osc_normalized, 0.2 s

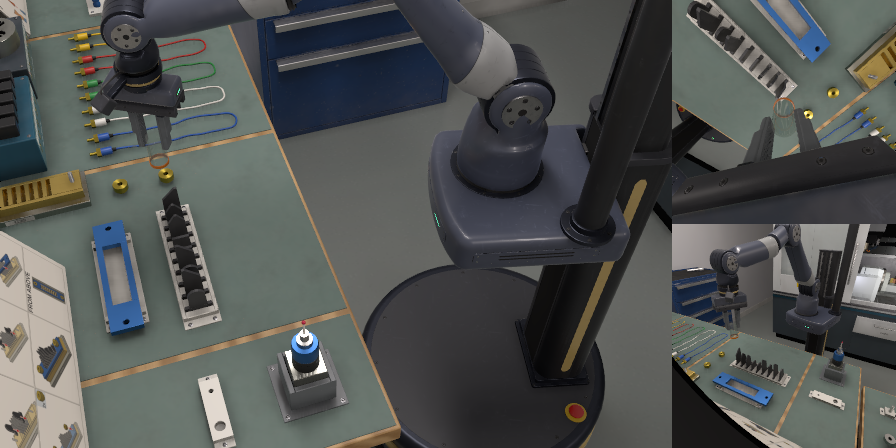R 642 23 194, 1 -1 -100, 97 -25 1, 29. Base. Camera 413 985 1054, -4 -66 -75, -100 7 0

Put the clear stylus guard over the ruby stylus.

[-0.178, 0.281, 0.121, 0.000, 0.000, 0.000, 0.66, 0.000, 0.000, 0.000]
